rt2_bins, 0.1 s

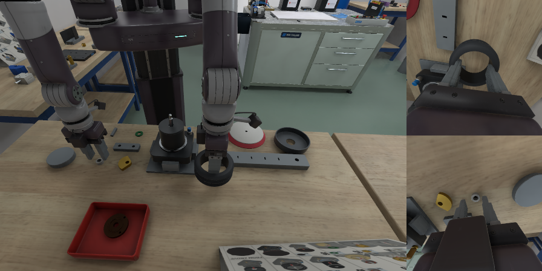R 372 -267 38, 0 1 -100, -35 -94 -1, 37. L 551 61 101, 0 0 -100, 94 -34 0, 56. Base. Camera 851 -71 499, -69 23 -68, 30 95 2

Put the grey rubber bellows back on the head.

0 128 128 128 128 128 128 155 126 127 137 128 128 128 81 128 128 128
